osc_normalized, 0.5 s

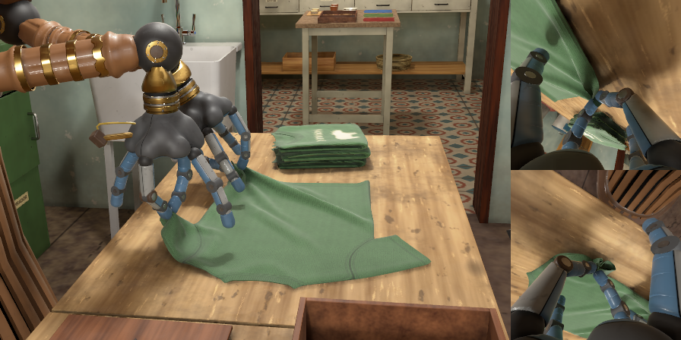R 406 -172 59, 0 0 -100, 41 91 0, 0, tips 0 -12 174, 116 0 177, 0 6 172, -116 0 177. L 509 93 44, 53 3 -85, -85 -6 -53, 0, tips 0 12 178, 116 0 177, 0 -6 174, -115 0 177. Camera 611 -1205 500, -5 94 -34, 100 4 -3

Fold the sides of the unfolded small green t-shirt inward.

[0.105, -0.029, 0.052, -0.001, 0.002, 0.052, 1.00, 0.000, 0.000, 0.000, 0.000, 0.000, 0.000, 0.000, 0.000, 0.000, 0.000, 0.000, 0.000, 0.039, -0.013, 0.013, -0.003, 0.131, 0.014, 1.00, 0.000, 0.000, 0.000, 0.000, 0.000, 0.000, 0.000, 0.000, 0.000, 0.000, 0.000, 0.000]
